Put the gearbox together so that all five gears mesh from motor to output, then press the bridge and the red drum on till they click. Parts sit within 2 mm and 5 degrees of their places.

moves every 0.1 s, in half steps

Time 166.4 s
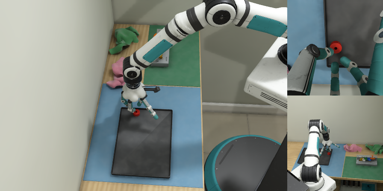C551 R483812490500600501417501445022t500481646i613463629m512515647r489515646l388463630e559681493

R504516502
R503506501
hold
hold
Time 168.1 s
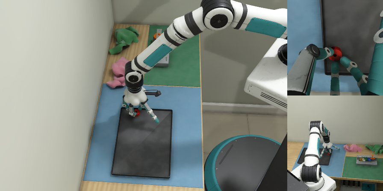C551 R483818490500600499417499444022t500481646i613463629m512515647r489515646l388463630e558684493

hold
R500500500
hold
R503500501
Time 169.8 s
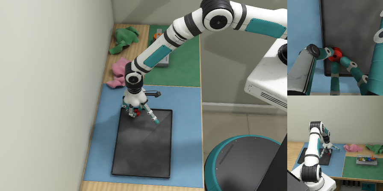C551 R483819490500600499417499444022t500481646i613463629m511515647r489515646l388463630e557686493

R503498501
hold
Rt500499500
hold
Rt500501500m499499500r501500500
Rt500504500m496496499r503497500
R504498502m499499499
Rt500505500m500500499r503496500
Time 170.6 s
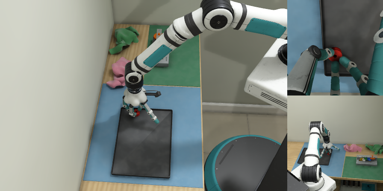C551 R483819490499600499417499444019t500483647i613463629m510514647r490514647l388463630e557685493

Rt500506500r503495500
Rt500503500r502497500
Rt500503497i499500501m498497499r502496497
Rt500507495i496501503m496494497r504493495l502501502
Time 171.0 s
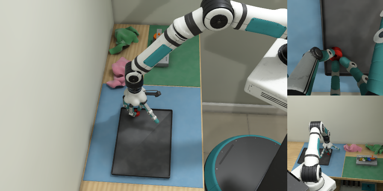C551 R483819490499600499417499444016t500485647i613463629m510514646r491514648l388463630e557685493

Rt500510494i493502506m495493496r505491494l506502505
Rl508503507
Ri494502505l508503506
Ri494502505l505502504
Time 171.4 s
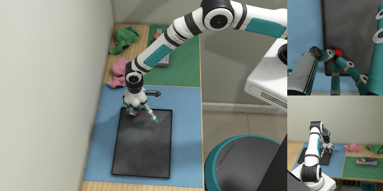C551 R483819490499600499417499444012t500486647i606465635m506508642r491514647l398467639e557685493

Ri494502505
Ri494502504
Ri494502504l500499500
hold
Ri496502503l501500500
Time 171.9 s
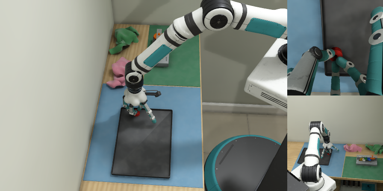C551 R483819490499600500417499444011t500486647i598468641m506508642r491514647l400467640e557685493

hold
hold
R502500499i500500499l503501502
R502498499i501499499l505502503
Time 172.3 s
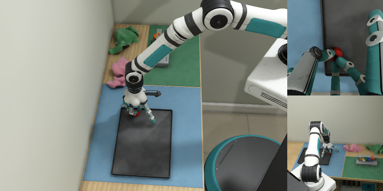C551 R483819490499600500417499444011t500486647i595469643m506508642r491514647l401468640e557685493

R502496499
R502494499i497501501
R503492501t500506497i497501502m501502502r504493496l503501501
R503490501t500503498i498501501m502504503r503494497l502501501
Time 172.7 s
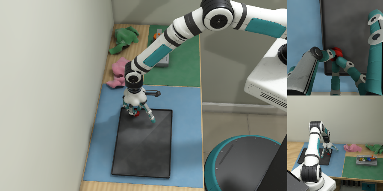C551 R483818490500600499417499444011t500487646i594469643m506508642r491515648l406469643e558685493

R503490501l500500499
R503490501i502499498l497499498
Rt500503498m501500500l496499498
Rt500502499m499499499r502497498l497499499
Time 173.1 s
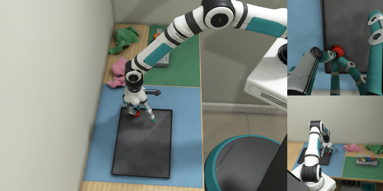C551 R483817490499600499417499444008t500489644i595469642m508511645r493510645l406469642e558684493

Rt500497502i518494487m501501501r499501501l482494487
Rt500500503m499499502r501499502
Rt500501502r501499502
Rt500504501m498497501r502497501
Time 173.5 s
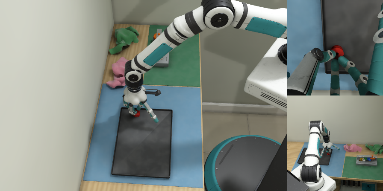C551 R483817490500600499417499444009t500488647i610464632m508511646r493510647l391464632e558684493

Rt500496500m500501500r499502500
R503498501500502500500t500492500i501500499m503504500r496506500
R503498501500504500500t500488499m505508499r493510500
R504498499500508500500t500488500m506509500r493510500
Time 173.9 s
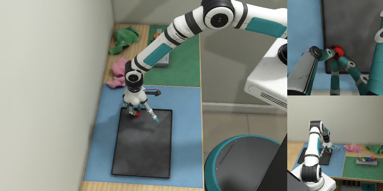C551 R483817490500600499416499445017t500483647i612463629m510513647r490513647l388463630e558684493

R504498499500512500500t500488500m507510500r493510500
R503498498500514500500
R502500496500518500500
R503500498500520500500
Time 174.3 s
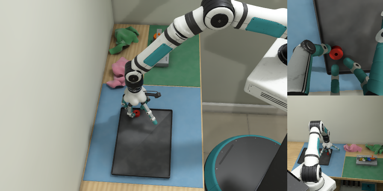C551 R484817489500600500412500453039t500472647i613463629m516522646r484522647l388463630e558684492

R503498498500518500500
R502498499500516500500
R502498499500512500500
R503500501500508500500
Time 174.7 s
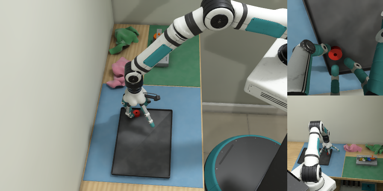C551 R484818489500600500406500465041t500471647i613463629m517523647r483523647l388463630e558684492

R503498501
R503498501500502500500
hold
hold
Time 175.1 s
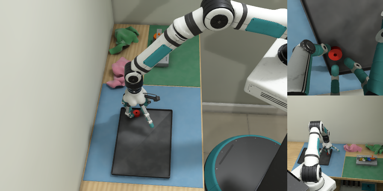C551 R484818489500600500405500468041t500471647i613463629m517523647r483523647l388463630e558684492

hold
R503500501
R502504499
R503506501
R504506499
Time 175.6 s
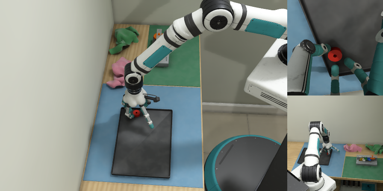C551 R484819489500600500405500468041t500471647i613463629m517523647r483523647l388463630e557685492

R504508499
R504508499
R503504501
R503502501
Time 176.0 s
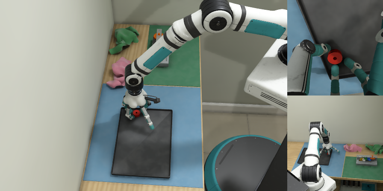C551 R484821489500600500405500468041t500471647i613463629m517523647r483523647l388463630e557687492

hold
R500500500
hold
hold
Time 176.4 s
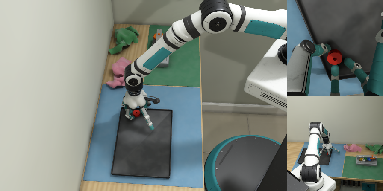C551 R484821489500600500405500468041t500471647i613463629m517523647r483523647l388463630e557687492

R503498501
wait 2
Rr501499500
Rt500504500m498497500r503496500
Rt500505500m497496500r503495500
Rt500505500m497496500r504495500
Rt500505500m497496500r504495500
